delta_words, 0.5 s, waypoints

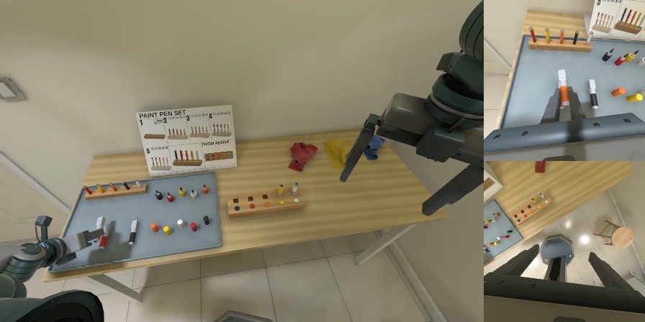R 260 320 218, 0 100 -1, 86 0 -51, 128. L -515 730 307, -1 80 60, 95 -17 25, 19. Base. Camera 809, 0 75 67, 100 0 0

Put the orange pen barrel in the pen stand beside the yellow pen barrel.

R away 1 L right 211 up 31 away 60 tipnear 11 ccw 17 tipright 32 close 19 B500500500
